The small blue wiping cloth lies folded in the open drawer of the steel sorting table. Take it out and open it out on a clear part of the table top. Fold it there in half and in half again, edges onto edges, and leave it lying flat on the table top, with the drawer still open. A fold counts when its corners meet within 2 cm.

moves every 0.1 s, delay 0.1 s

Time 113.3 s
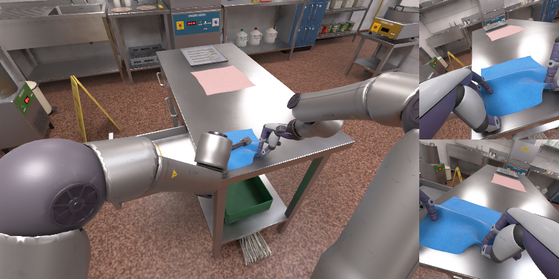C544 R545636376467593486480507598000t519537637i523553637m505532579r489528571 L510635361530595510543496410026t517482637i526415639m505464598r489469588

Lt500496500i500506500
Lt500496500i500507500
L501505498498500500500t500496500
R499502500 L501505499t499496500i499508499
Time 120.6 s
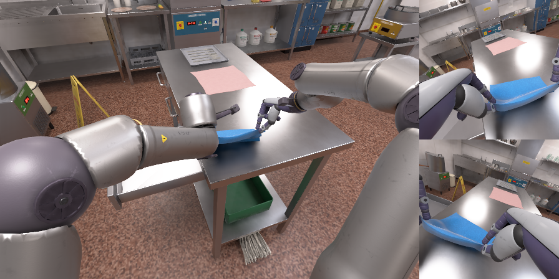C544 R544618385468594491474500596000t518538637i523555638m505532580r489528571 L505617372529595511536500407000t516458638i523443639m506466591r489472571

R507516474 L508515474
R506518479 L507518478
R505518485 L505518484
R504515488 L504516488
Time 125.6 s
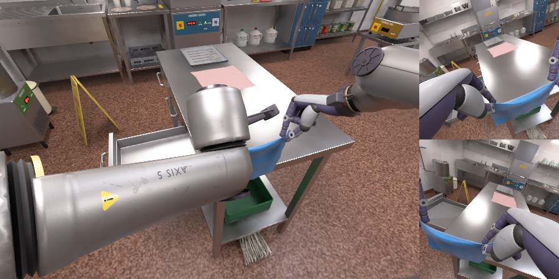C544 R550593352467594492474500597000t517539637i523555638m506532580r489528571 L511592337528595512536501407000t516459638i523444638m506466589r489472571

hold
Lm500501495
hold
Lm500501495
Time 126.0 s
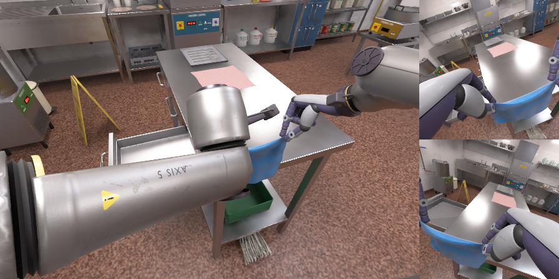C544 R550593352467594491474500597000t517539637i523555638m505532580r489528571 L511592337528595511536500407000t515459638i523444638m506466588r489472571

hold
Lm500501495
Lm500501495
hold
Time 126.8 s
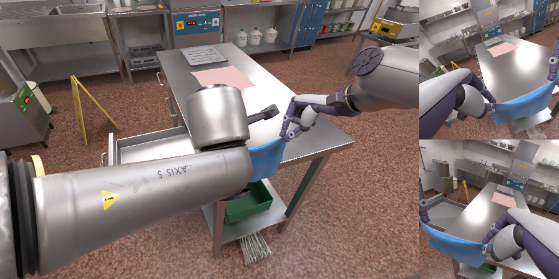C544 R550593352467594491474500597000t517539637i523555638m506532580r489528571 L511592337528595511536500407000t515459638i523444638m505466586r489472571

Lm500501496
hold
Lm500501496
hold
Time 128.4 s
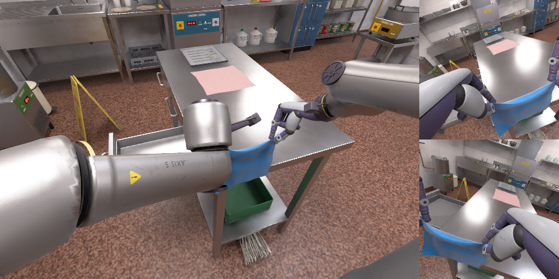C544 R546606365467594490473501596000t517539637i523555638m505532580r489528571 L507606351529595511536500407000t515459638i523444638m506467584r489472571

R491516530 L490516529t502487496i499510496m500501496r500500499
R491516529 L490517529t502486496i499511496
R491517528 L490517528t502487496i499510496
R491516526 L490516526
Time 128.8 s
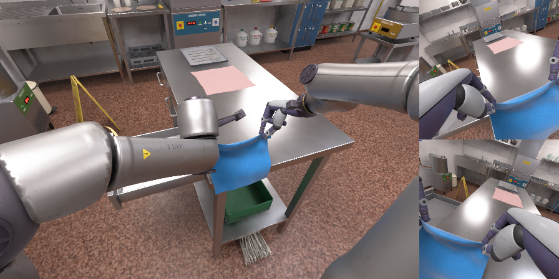C544 R542614378467594490473501596000t517539637i523555638m506532580r489528571 L503613363529595511536499407000t515459638i523444638m506467583r489472571

R492515524 L492515523
R493514522 L493514522
R494513519 L493513519r500500501
R495511516 L494511516
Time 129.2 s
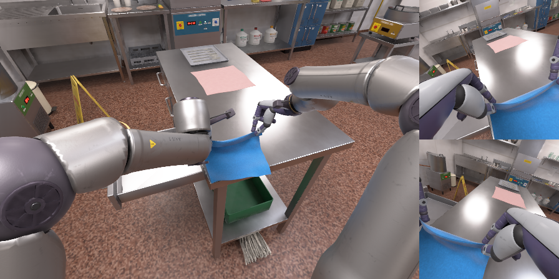C544 R538620388467594490473501596000t517539637i523555638m505532580r489528571 L500619373529595511536499407000t515459638i523444638m506467583r489472571

R497507512 L496507512m500501497
R499503505
hold
L500500500
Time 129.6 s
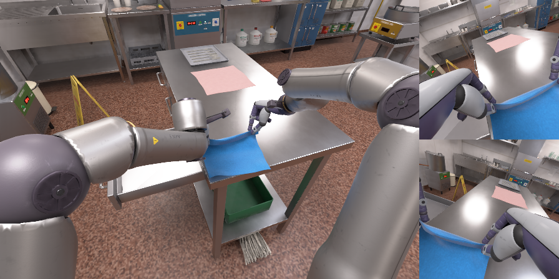C544 R537623392467594490473501596000t517539637i523555638m505532580r489528571 L498622377529595511536500407000t515459638i523444638m506467583r489472571

R500500500
hold
hold
R497503509 L497503507
R495506517501500500500 L495506514
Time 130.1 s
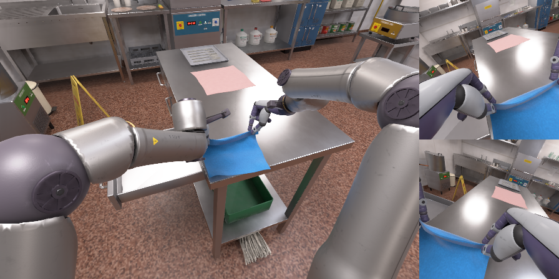C544 R537623392467594491474500596000t517539637i523555638m505532580r489528571 L498622378529595511536500407000t515459638i523444638m506467583r489472571

R494508520501500501500 L494508518
R494506520502500501500 L495507517502500501500
R494506519502500501500 L494507517503500501500
R495505515503500501500 L495505513504500501500
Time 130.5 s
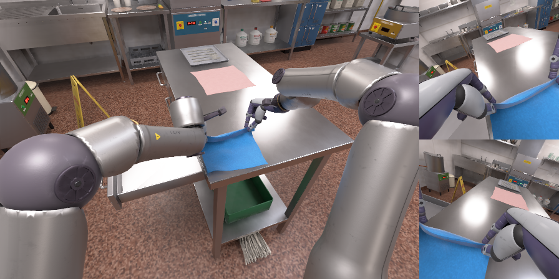C544 R534626401466594492473499596000t517539637i523555638m505532580r489528571 L496625385528595512536501407000t515459638i523444638m506467583r489472571

R498502507506500501500 L498501503506500503500
R501499498508500502500 L503498492508500503500
R505496488508501502500 L507494484508500503500
R507496481507501501500 L507495481507500502500t502486496i499511496
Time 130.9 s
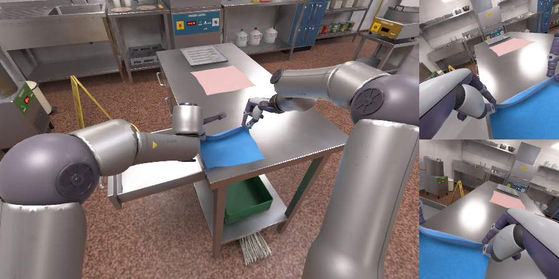C544 R533626403464593501474489596000t517539637i523555638m505532580r489528571 L495625385525595521536511407000t515459638i523444638m506467583r489472571

R508495476506500501500 L508495478506501501500t502487496i499510496m500501496r500500499
R508497475505500502500 L508497478504500501500t502486496i499511496
R509500475502500502500t501510497i499490496 L508501478t502487496i499510496
R508505476499499502500t501512497i499488496r500500499 L507505480499500500500m500500497
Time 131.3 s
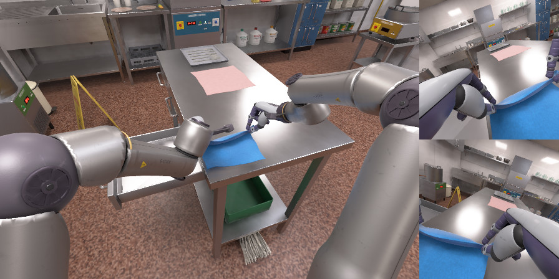C544 R536624393462592510475480595000t517539637i523555638m505532580r489528571 L499624376522593529536520409000t515459638i523444638m505468583r489472571

R507509478496499501500t501510497i499490496m500500499 L506509482496500499500r500500501
R507511481494499500500t500509497 L505510485495500498500
R505512485493499500500t501510497 L504511488494500497500
R504511491493500499500i499492497 L503510492494501497500
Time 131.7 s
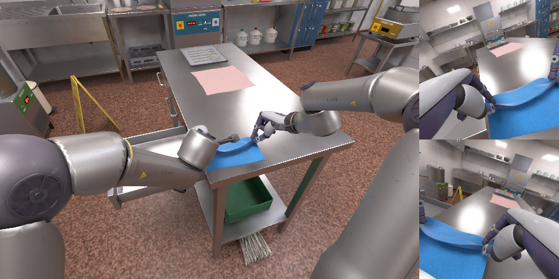C544 R540628384460592504474485595000t516538637i523553638m505532580r489528571 L501628368524594524536514408000t515459638i523444638m505467583r489472571

R502507495495500499500m500500501 L502506496495501499500
L500502499498500500500
hold
Rr500500501
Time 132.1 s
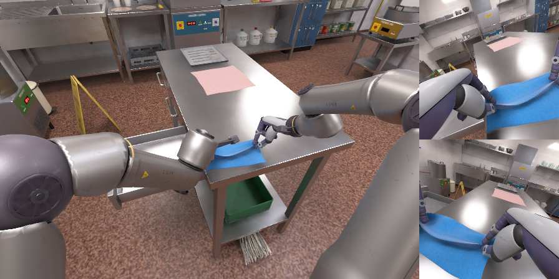C544 R540631382461592499474491596000t516538637i523553638m505532580r489528571 L502630367526595519536509407000t515459638i523444638m505467583r489472571

L500500500
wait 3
R500503494496502499500 L499503501496501499500
R500505490493504498500 L497506502492501498500
R499505491493505498500 L496507503491501497500
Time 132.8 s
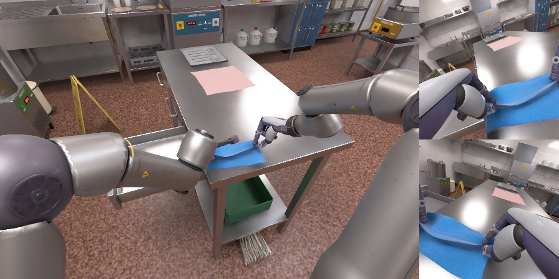C544 R540632380462592495476495597000t516538637i523553638m506532580r489528571 L501631367527595515535504407000t515459638i523444638m506467583r489472571

R499506494493505499500 L497506504493501497500
R498507498495505499500 L497506506495501498500
R498508502496504499500 L497506506497502499500
Rt501512497i499490496m500500499r500500499
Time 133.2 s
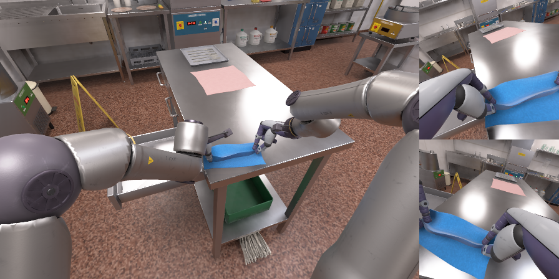C544 R540633378464593490483504599000t516537637i523553637m505532580r489528571 L500633368531595505533494406000t515459638i523445638m506467583r489472571

R498506501t502514496i499489495
Rt502516496i499488495 Lt502485496i499511496r500500499
Rt503518495i499487494m500500499 Lt503483495i499513495m500501496
Rt503520494i499485493 Lt503482494i499515494
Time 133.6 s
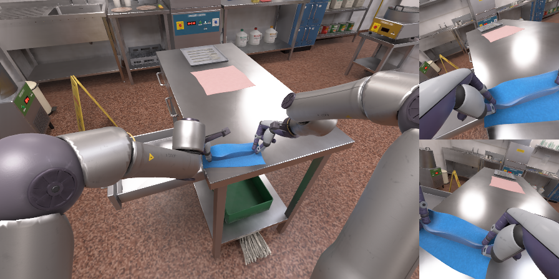C544 R540634379464593489484506599000t515537638i522552637m505532580r489528571 L500634369531595504533494406000t515459638i523444638m505467583r489472571

R499505500499500500500t503521493i499484492 L499501501499500500500t503480493i499517493
R499503500495501500500m500500499 L498500503495500499500t503478493i498518492
R498502501490501499500 L497498504490501498500
R498502501486502498500 L497498505487502497500m500501496
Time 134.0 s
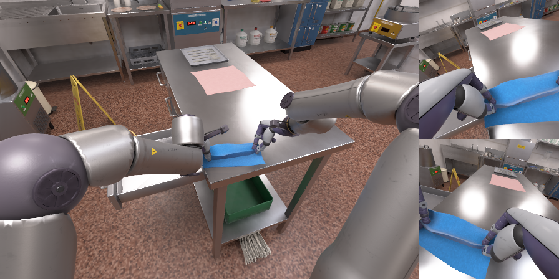C544 R540634378464592482486513598000t515537637i522552637m506532580r489528571 L499633370533594497532486406000t515459638i523444638m505467583r489472571

R499502502484503498500 L499499505485503495500
R500502501485503498500 L501501503485503495500
R501503501487503498500 L501502502487502496500
R500502501491502499500 L501502501492501498500t503481494i499517493
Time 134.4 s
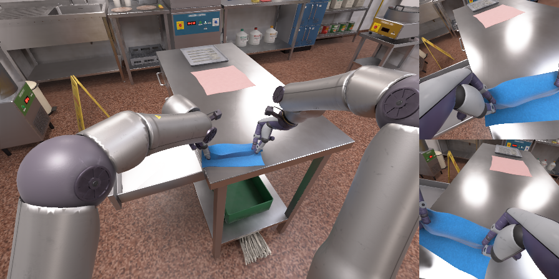C544 R540634378466587465491534593000t515537637i522552637m505532580r489528571 L499633371539589477527465410000t515458638i523444638m505467583r489472571

L500501501496501499500t503486496i499512496
R500501499 Lt502487496i499510496
Rt503518495i499486494 Lm500501497
Rt503517495i499487494
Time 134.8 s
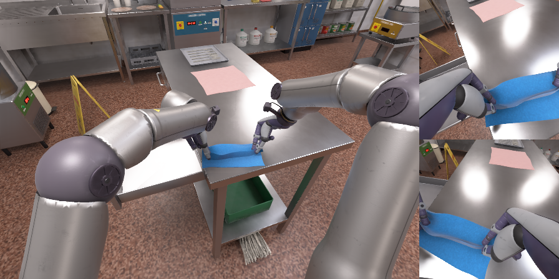C544 R540634378466586462492538592000t515537637i522552637m505532580r489528571 L499633371539588474526462411000t515459638i523444638m506467583r489472571

Rt503518494i499485493
Rt503521493i499484492
Lm500501498r500500501
hold
R501497500499499500500 L499496499
R502492500498499500500 L498491499498500499500
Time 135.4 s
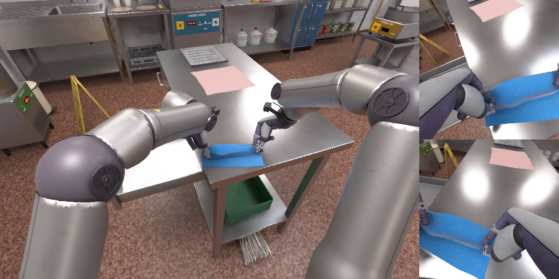C544 R540634378466586461491538592000t515538637i522552637m505532580r489528571 L499632371539588474526462411000t515459638i523444638m505467583r489472571

R502489500498500500500t503518495i499486494 L498489500
R501490501t503513497i499491496m500499498 L498491500498500499500
R501494500499500500500t503511497i500492497m500499499 L499494500
Rt503512497
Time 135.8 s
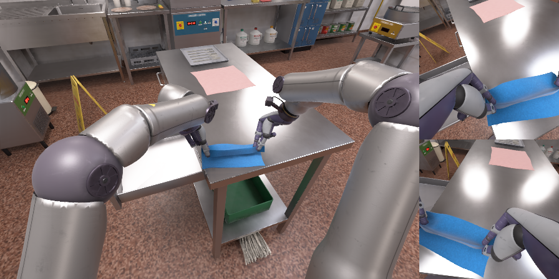C544 R541630378466585459491540591000t514537638i522552637m506532580r489528571 L498628371541587472526459412000t515459638i523444638m505467583r489472571

Rm500499500
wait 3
R500499499r500500501 L500500499
R500499498t503507498i500499499m500501504r500500504 L500499497t502493498i500503499m500500501r500500503
R501499497t502496499i501514502m500499508r500501510 L501498497t502506499i501489501m500499509r500499510
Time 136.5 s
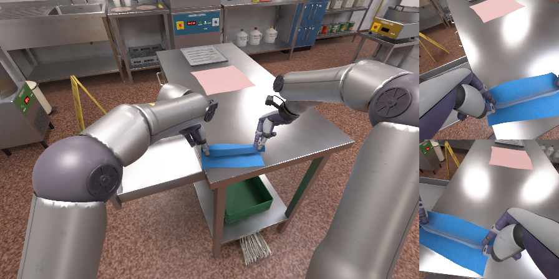C544 R541630377466585459491541591000t514537638i522552637m506532581r489528572 L499628370541587472526459412000t515459638i523444638m506467583r489472572

R501498497t502487499i502519500m500501513r500501513 L501498497t502516499i502478501m500497513r500497512
Rt501485500i503526501m500504514r500502512 L501498497t500519499i502475500m500498508r500498510
R500499497i502516499r500502508 L501498498t499513499i501487498m500499504r500498508
R500499497t500496500m500503506 L501499498m500498505
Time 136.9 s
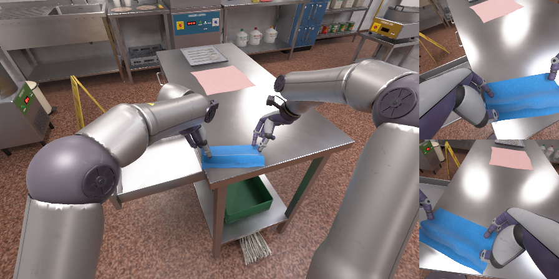C544 R541629376466585459491541591015t517525637i525578639m505535596r489530587 L499628369541587472526459412016t516476637i525420639m506465593r489470585

R500498497 L501499497t500501500i500501499
R500499497 L501499497r500500501
R500498497 L501498497
R500495498502500500500 L500495498502500501500
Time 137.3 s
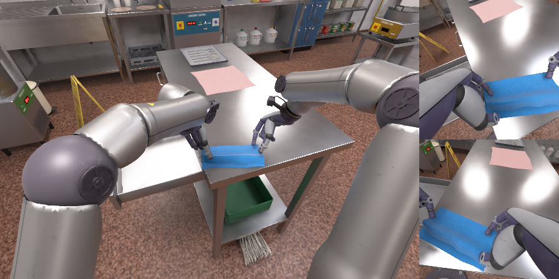C544 R541628375466585459491541591018t517523637i525579638m505536599r489531588 L499627368541587472526459412018t516477637i525421638m505464598r489469588

R500491498504500500500 L500491498504500501500
R500487497507500501500 L501487497506500502500
R500484497509500501500 L501484498508500503500
R501481497510500501500 L501482497510500503500
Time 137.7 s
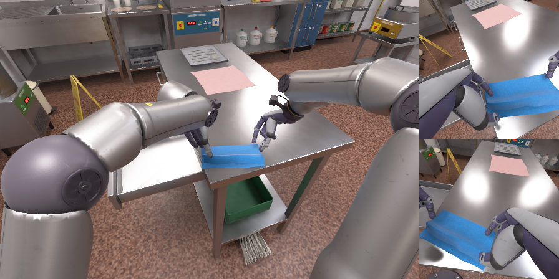C544 R541623374465588467491531595018t517523637i525579638m506536599r489531588 L499622367538590479527468409018t516477637i525421638m505464598r489469588

R500482497510500501500 L501482497510500503500
R500484496509500501500 L502483497509500503500
R500487497507500501500 L501487499507500502500
R500493499504500500500 L501493499504500501500
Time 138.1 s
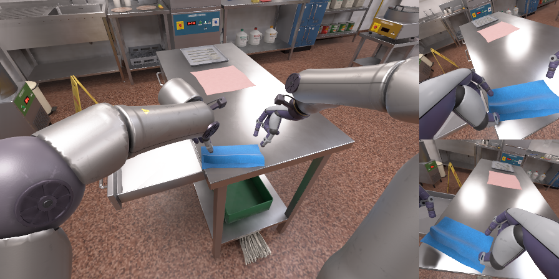C544 R541616374464591479490518598018t517523637i525579638m505536599r489531588 L500615366534594492528481406018t516477637i525421638m506464598r489469588

hold
hold
L499500500
R501501500t500496500i500503500 L500501501501500500500t500504500i500497500
R500507502503501501500 L503508506503502500500i500496500
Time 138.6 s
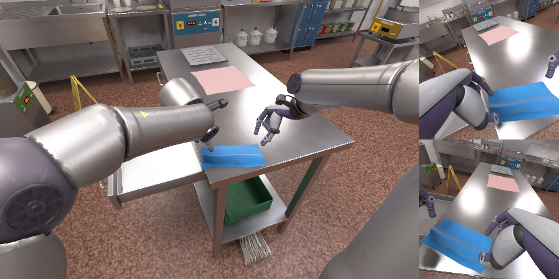C544 R541616374464591480491517598018t517523637i525580638m506536599r489531588 L500614366534594493528483406018t516477637i525421638m505464598r489469588

R498515505506503502500 L506516512505504500500
R497522506507504503500 L509523517507505500500
R498524506507504503500 L510526518508505499500
R499523504506503502500 L508525513507504499500
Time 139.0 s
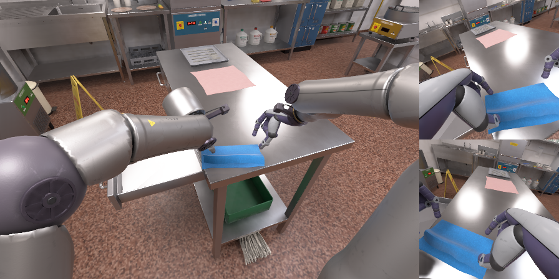C544 R540623376461591490494509599023t516519637i525582638m506536599r489531588 L503622372534594499522491403023t516480637i525417638m505464598r489469588

R500519500 L506521505505503499500
R501515497 L503517499
R501512495 L501513496
R500508495 L500509494
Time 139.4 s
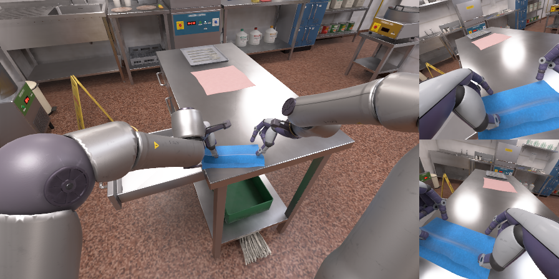C544 R540631376459591494496505600023t516519637i525582638m505536599r489531588 L505631374534594502519496402023t516480637i525417638m506464598r489469588

R500507495 L501508494
R500505496 L501505496
hold
hold
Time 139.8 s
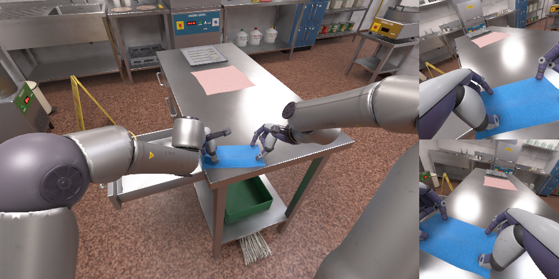C544 R540633374459591494496505600023t516519637i525582638m505536599r489531588 L505634372535594503519496402023t516480637i525417638m506464598r489469588

L499500500
hold
hold
L500501500
R500501500
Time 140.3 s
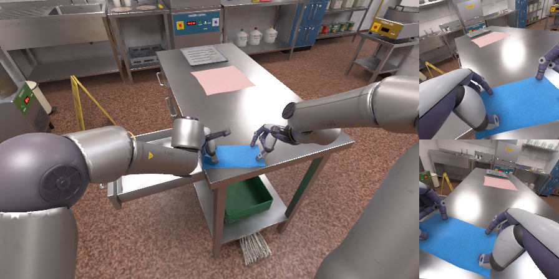C544 R540633374459591494496505600023t516519637i525582638m506536599r489531588 L505634372535594503519496402023t516480637i525417638m506464598r489469588

L500502500
R500502500
L500501500
hold
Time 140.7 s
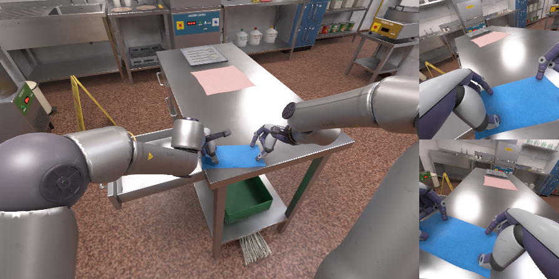C544 R540634374459591494496505600023t516519637i525582638m506536599r489531588 L505634372535594503519496402024t516481637i525417638m505464598r489469588

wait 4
R500501500 L500501500t500501500
hold
R500502501
L500501500500499500500
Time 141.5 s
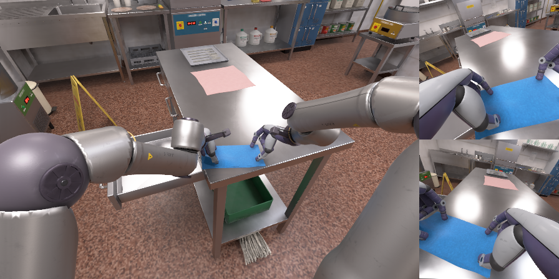C544 R540635374459591494496505600023t516519637i525582638m506536599r489531588 L505634372535594502519496402023t517480637i525417638m506464598r489469588

R498502503500498500500 L498501499500498500500
R495502504500496500500 L496501498500496500500
R493502506500495500500 L494501499500495500500
R492501507500494500500 L493501498500494501500t498501500
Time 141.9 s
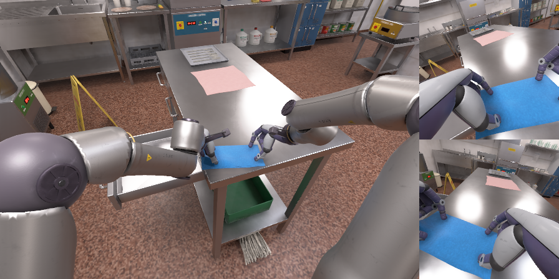C544 R538635376459591492491505599023t516519637i525582638m505536599r489531588 L503634371535594504524495403024t518481637i525417638m505464598r489469588

R492502507500493499500 L492501498500493501500
R491502507500493500500 L492501497500493500500
R490501508500493500500 L492501497501493500500t497500500
R490501508500493500500 L493501498501493500500
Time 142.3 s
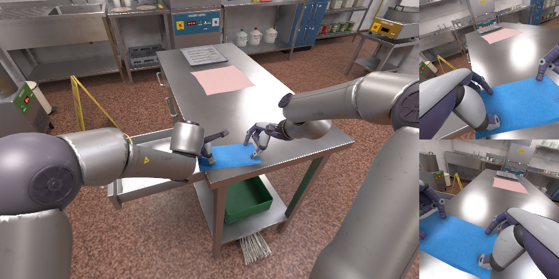C544 R534635379461591488480505598024t517518637i525582638m505536599r489531588 L500634370534594508534496406025t518481637i525417638m505464598r489469588

R490501507500493500500t499501500 L493501498500493500500
R491501506500494500500 L494502498500494501500
R492501505501495500500t498502500 L494501498500495501500t497499500
R495501503
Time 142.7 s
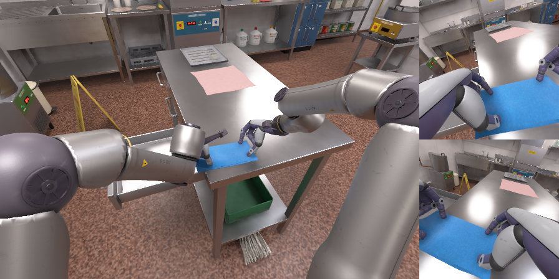C544 R531635382462591484471505596024t517518637i525582638m505536599r489531588 L497634369533594511542495410024t517481637i525417638m506464598r489469588

L498501500500499500500t497499500
R499501501
L500502500t497499500
hold
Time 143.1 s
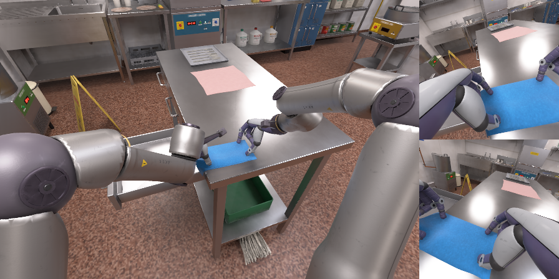C544 R530635382462591484471505596024t517519637i525582638m506536599r489531588 L497634369533594511543495410024t516481637i525417638m505464598r489469588

hold
hold
Rt498502499
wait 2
R500501500500500500500t498502500
R499495500500498499500 L499497500
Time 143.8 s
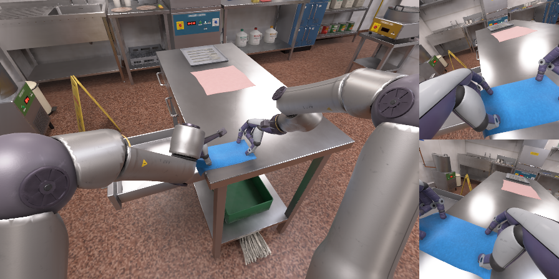C544 R530635382462591484471505596023t517520636i525582638m506536599r489531588 L497634369533594511543495410024t516481637i525417638m506464598r489469588

R498484500500494498500 L498488499
R494475499501490496500t500500501 L493478497500501501500t499500500
R489473497500487494500t501498500 L487471493500503501500t502500500
R484475496500484493500 L479470488500507501500
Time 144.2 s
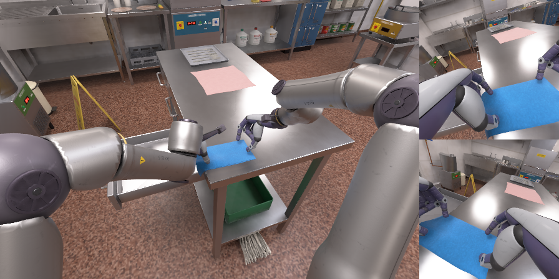C544 R528628381469593480461506592022t515521637i525582638m506536599r489531588 L495628368533594510542495409023t514480637i525417638m506464598r489469588

R482479495500483493500t501499500 L472475484499510501500
R479482495500483493500 L467480481498512501500
R478485494499483493500 L466483479498513502500
R478487494499483493500 L465484478499513502500
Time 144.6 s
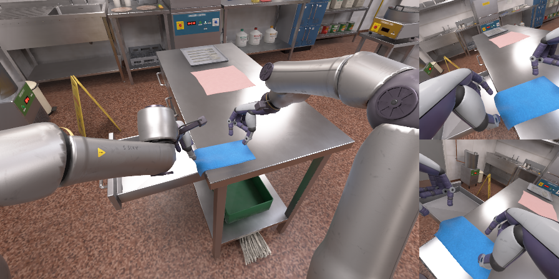C544 R521619379485595474440512579023t516519637i525582638m505536599r489531588 L482617361533594504528495404023t516480637i525417638m505464598r489469588

R479488494500483493500 L465487477498513502500
R478489493500483493500 L465490476498513502500
R477491493500484492500 L465494474499513502500
R478494494501484492500 L466497473499513503500
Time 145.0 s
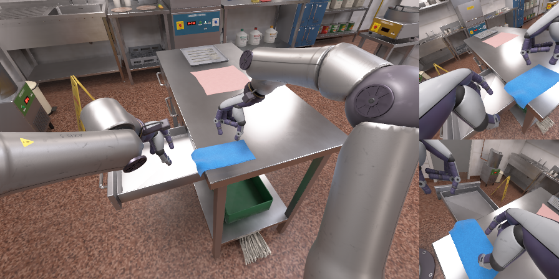C544 R513614375502596472423519561023t516520637i525582638m506536599r489531588 L467612351531595497509494401023t516480637i525417638m505464598r489469588

R478496493501484491500 L466499472499514503500
R478499493501484490500 L467500472499514503500
R478501493502485490500 L467500472500513502500
R479503493502485490500 L468500473499512502500
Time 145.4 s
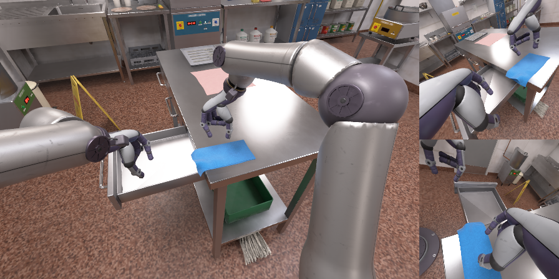C544 R504613373522595477414530542023t516520637i525582638m506536599r489531588 L452612338526596492490494401023t516480637i525417638m506464598r489469588

R478504492502485490500 L469499474499512503500
R478507493502485489500 L475500480499510502500
R479507492503485489500 L482500485499507501500
R479508493503486490500 L489500492499504501500
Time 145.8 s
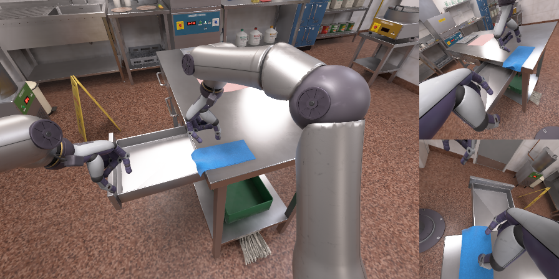C544 R496615370541590488413543523023t516520637i525582638m506536599r489531588 L440612329522597488475494403023t516480637i525417638m505464598r489469588

R479508492503486489500 L495500496500502501500
R479508493503485489500
R480507492503485490500
R480508492503485490500
